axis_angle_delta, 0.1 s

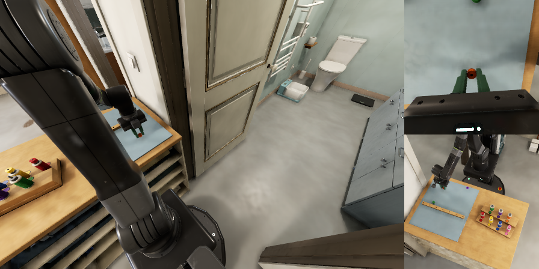R 453 -167 46, 0 0 -100, -5 -100 0, 19. Base. Head -45 48. Camera -113 -56 576, 47 -47 -74, -71 -71 0

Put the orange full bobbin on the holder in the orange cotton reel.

position: 0.1 1.1 3.7; rotation: 0.28 0.96 -0.03 0.1; gripper: 0.1
base: 0.0 0.0 0.0
